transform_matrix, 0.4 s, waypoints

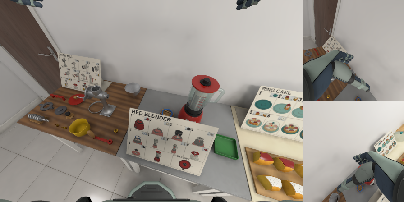R 511 -189 689, 76 46 -46, 31 -88 -37, 81, tips 13 -10 103, 18 89 104, 3 89 105, -11 90 102. L 494 266 691, 55 -77 -33, -70 -64 32, 81, tips 13 10 103, 18 -89 104, 3 -89 105, -11 -90 102. Base. Head 0 49. Camera 136 2 708, 66 0 -75, 0 -100 0
right matrix: 0.577 0.305 0.757 0.511 -0.142 -0.876 0.461 -0.189 0.804 -0.374 -0.462 0.689; gripper: 0.081; thumb: 0.013 -0.010 0.103; index: 0.018 0.089 0.104; middle: 0.003 0.089 0.105; ring: -0.011 0.090 0.102
left matrix: 0.457 -0.699 0.550 0.494 -0.054 -0.639 -0.767 0.266 0.888 0.321 -0.330 0.691; gripper: 0.081; thumb: 0.013 0.010 0.103; index: 0.018 -0.089 0.104; middle: 0.003 -0.089 0.105; ring: -0.011 -0.090 0.102
base: 0.000 0.000 0.000
head: 0.000 0.848

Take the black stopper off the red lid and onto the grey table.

right matrix: 0.575 0.306 0.759 0.507 -0.144 -0.875 0.462 -0.190 0.806 -0.375 -0.459 0.690
left matrix: 0.455 -0.700 0.551 0.491 -0.055 -0.640 -0.766 0.265 0.889 0.318 -0.329 0.693
base: 0.016 0.001 0.024
head: 0.002 0.846
